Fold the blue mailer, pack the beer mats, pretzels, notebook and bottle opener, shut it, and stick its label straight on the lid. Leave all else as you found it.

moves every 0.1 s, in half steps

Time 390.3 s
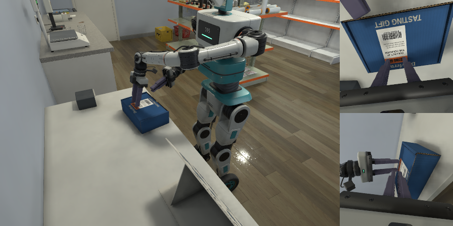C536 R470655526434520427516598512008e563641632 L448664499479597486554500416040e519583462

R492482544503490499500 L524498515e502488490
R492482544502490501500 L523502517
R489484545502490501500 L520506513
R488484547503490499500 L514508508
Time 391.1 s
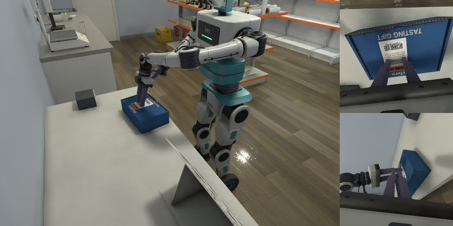C536 R465648546447524418514597519008e542615660 L454667502479597486554499416039e520583460

R483488545502490501500 L498506499
R480490546503490499500 L498508499
R480490541503492499500 L498510499
R482490536503492499500
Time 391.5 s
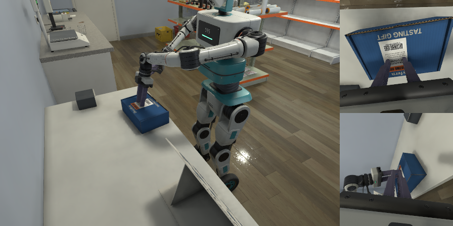C536 R461645556454526415514597522008e535598667 L454667502479597486554500416039e520583460

R484496528503494499500
R488498519502496501500
hold
hold
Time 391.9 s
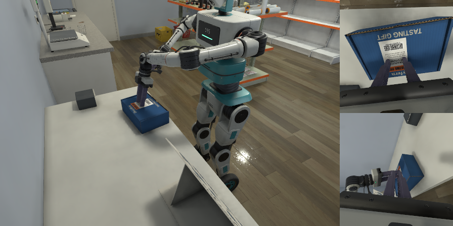C536 R460645559456527414513596523008e531591668 L454667502479597486554500416039e520583460

hold
R497502501500500500540 L498506499
R497502501500500500540 L499500502
R498500499500500500540 L503494503
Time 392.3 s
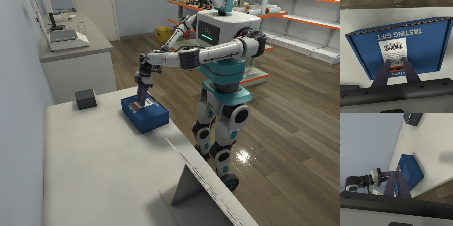C536 R459645559456526414513596523016e531592668 L454667503479597486554499416040e520583460

R500500500500500500540 L508490506
R500500500500500500540 L516488509
R500500500500500500540 L520492513
R500500500500500500540 L523496517
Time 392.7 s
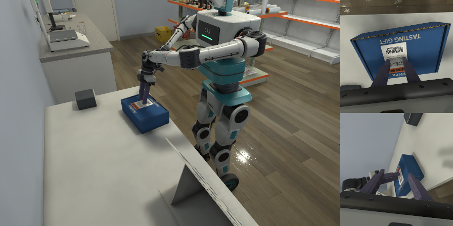C536 R459645559456526414513596523087e531592668 L458665505479597486554499416040e520582459

R500500500500500500524 L525502517
L521508511
L517512507
L509512504
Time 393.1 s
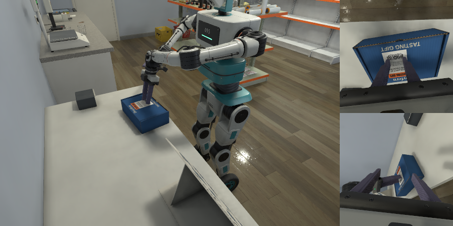C536 R459645559456526414513596523100e531592668 L462666507479597486554499416040e520583459

L503510503
L501508503
L502508501
L502510501
